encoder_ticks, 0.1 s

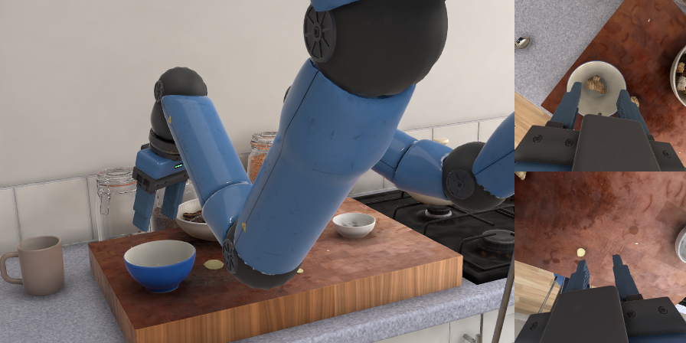R joints -23 43 67 0 -110 -12, 621 11 128, 0 0 -100, 57 -82 0, 37. L joints 2 35 91 -10 -108 24, 661 271 184, 29 17 -94, 50 -87 0, 55. Torso joints 760. Camera -426 534 558, 89 -37 -27, -39 -92 -4
1789,2540,2814,2047,791,1908,37,2070,2444,3087,1938,817,2316,55,760

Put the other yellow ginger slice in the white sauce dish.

1752,2528,2823,2047,793,1991,37,2070,2444,3087,1937,818,2316,55,760
